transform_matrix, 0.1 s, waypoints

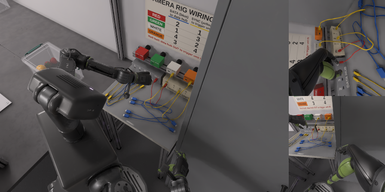R 311 -145 135, -14 61 -78, 98 22 0, 96, tips 15 -12 123, 21 106 124, 4 106 125, -13 107 122, -28 104 102. L 481 324 117, 36 49 -80, -80 59 0, 12, tips 15 -28 125, 15 -66 126, 7 -43 74, -10 -40 66, -21 -39 59. Base. Camera 61 -356 1085, 30 50 -81, 85 -53 -1
right matrix: -0.166 0.976 -0.139 0.311 0.761 0.217 0.611 -0.145 0.627 -0.004 -0.779 0.135; gripper: 0.096; thumb: 0.015 -0.012 0.123; index: 0.021 0.106 0.124; middle: 0.004 0.106 0.125; ring: -0.013 0.107 0.122; little: -0.028 0.104 0.102
left matrix: -0.474 -0.804 0.359 0.481 -0.639 0.595 0.488 0.324 -0.606 0.002 -0.796 0.117; gripper: 0.012; thumb: 0.015 -0.028 0.125; index: 0.015 -0.066 0.126; middle: 0.007 -0.043 0.074; ring: -0.010 -0.040 0.066; little: -0.021 -0.039 0.059
base: 0.000 0.000 0.000

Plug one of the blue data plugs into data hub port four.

right matrix: -0.168 0.977 -0.132 0.312 0.768 0.213 0.604 -0.144 0.618 0.000 -0.786 0.135
left matrix: -0.098 -0.992 0.075 0.450 -0.786 0.123 0.606 0.319 -0.610 0.000 -0.792 0.117; middle: 0.006 -0.043 0.073
base: 0.000 0.001 0.000
